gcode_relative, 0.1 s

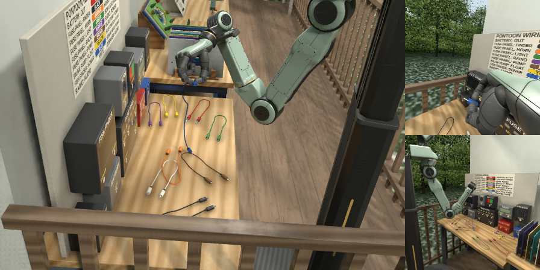R 455 119 384, -19 53 -83, 66 70 29, 0, tips 22 45 128, 24 72 130, 8 53 76, -14 51 68. Base. Camera 130 1264 964, 20 -82 -54, -96 -28 6

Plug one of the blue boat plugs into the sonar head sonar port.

G91 G1 X-1.5 Y15.7 Z23.5 A0.6 B2.0 C-3.4 S0.4
